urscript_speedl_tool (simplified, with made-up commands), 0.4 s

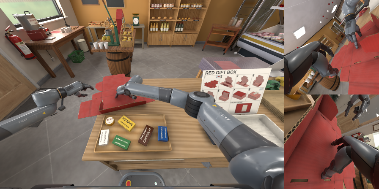R -147 546 515, -1 94 35, -100 -3 3, 72, tips 17 -13 122, 29 108 123, 6 44 75, -13 40 67. L -374 455 476, 22 81 55, -63 55 -55, 29, tips 17 -15 124, 26 -76 125, 6 -44 75, -13 -41 67. Base. Head 0 46. Camera 1382, 0 72 70, 100 0 0

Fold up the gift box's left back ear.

right: speedl(in_tool([-0.002, 0.001, -0.002, 0.00, 0.00, 0.00]), a=5)
right: rq_move(104)
right: set_thumb([0.000, 0.000, 0.000])
right: set_index([-0.002, 0.000, 0.002])
right: set_middle([0.000, 0.000, 0.000])
right: set_ring([0.000, 0.000, 0.000])
left: speedl(in_tool([-0.100, 0.031, 0.129, 0.28, 0.21, 0.42]), a=5)
left: rq_move(182)
left: set_thumb([0.000, 0.001, 0.000])
left: set_index([-0.001, -0.001, -0.002])
left: set_middle([0.000, -0.001, 0.002])
left: set_ring([0.000, 0.003, 0.000])
set_base([0.000, 0.000, 0.000])
set_head([0.00, 0.00])
